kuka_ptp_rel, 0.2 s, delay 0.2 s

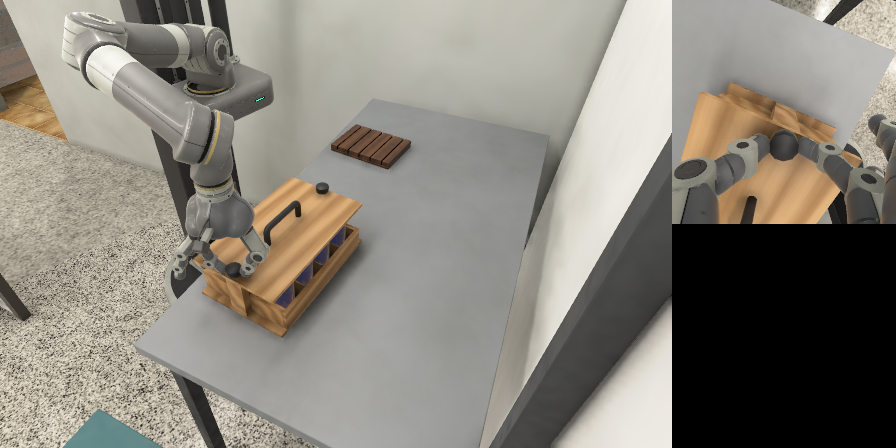R joints 71 69 75 74 -96 100 118, 605 -377 143, 0 0 -100, -86 -51 0, 26, tips 0 -26 175, 30 94 176, 0 23 178, -30 102 174. Torso joints 780. Base. Camera 1117 -679 741, -49 57 -66, 76 65 0

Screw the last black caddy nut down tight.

PTP_REL {A1 0.14, A2 0.15, A3 0.25, A4 0.13, A5 -0.16, A6 0.03, A7 18.21}
GRIP(11.3)
SET_thumb({thumb_x 0.0, thumb_y -2.5, thumb_z 1.0})
SET_middle({middle_x 0.0, middle_y 3.9, middle_z 1.6})
SET_ring({ring_x 0.0, ring_y -2.0, ring_z 2.1})
